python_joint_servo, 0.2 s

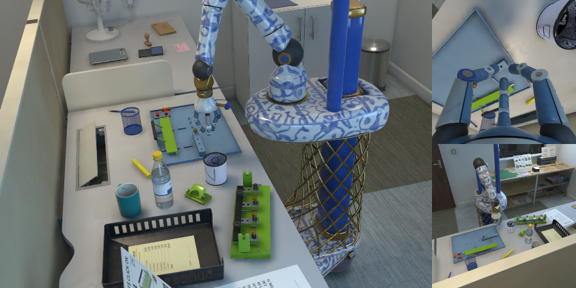R joints 32 32 31 137 -45 22 13, 369 -22 130, -1 1 -100, 91 42 0, 21, tips 0 -19 147, 16 9 146, -16 9 147. Torso joints 593. Base. Camera 635 1588 1106, -15 -83 -54, -97 22 -6
arm.servo_j([0.559, 0.556, 0.533, 2.383, -0.791, 0.379, 0.223])
arm.gripper.move(0.021)
arm.move_thumb(0.000, -0.019, 0.147)
arm.move_index(0.016, 0.009, 0.146)
arm.move_middle(-0.016, 0.009, 0.147)
torso.move(0.593)
base.move(0.000, 0.000, 0.000)

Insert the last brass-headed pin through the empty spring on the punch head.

arm.servo_j([0.689, 0.579, 0.500, 2.313, -0.733, 0.408, 0.164])
arm.gripper.move(0.022)
arm.move_middle(-0.017, 0.010, 0.147)
